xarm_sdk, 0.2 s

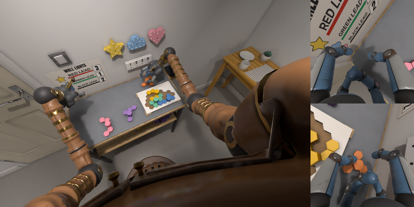R 797 -230 82, 15 56 -81, 97 -25 0, 49, tips 0 -35 179, 52 0 179, 0 34 179, 26 0 113. L 727 302 193, 54 -4 -84, -8 -100 0, 50, tips 0 35 179, 52 0 179, 0 -35 179, 26 0 113. Base. Camera 99 -25 915, 46 -18 -87, -36 -93 0
right.set_servo_cartesian([797.4, -229.8, 82.4, 180.0, -35.6, 75.5])
right.set_gripper_position(215)
right.move_thumb(0.0, -34.7, 178.7)
right.move_index(52.2, -0.1, 179.0)
right.move_middle(-0.1, 34.4, 178.5)
right.move_ring(26.1, -0.1, 113.2)
left.set_servo_cartesian([726.7, 302.2, 192.8, 179.9, -32.8, -4.3])
left.set_gripper_position(217)
left.move_thumb(0.0, 34.8, 178.5)
left.move_index(52.2, 0.0, 179.3)
left.move_middle(0.3, -34.8, 179.4)
left.move_ring(25.7, 0.0, 113.3)
base.move(0.0, 0.0, 0.0)

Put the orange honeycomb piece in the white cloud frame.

right.set_servo_cartesian([797.0, -228.6, 66.2, 180.0, -35.6, 75.5])
right.move_index(53.0, -0.1, 179.5)
right.move_middle(0.6, 34.7, 178.7)
right.move_ring(26.0, -0.1, 113.9)
left.set_servo_cartesian([726.6, 302.1, 192.9, 179.8, -32.8, -4.3])
left.set_gripper_position(220)
left.move_index(51.9, 0.0, 179.2)
left.move_middle(0.3, -34.7, 179.5)
left.move_ring(25.7, 0.0, 113.0)
base.move(0.2, 0.0, 0.0)
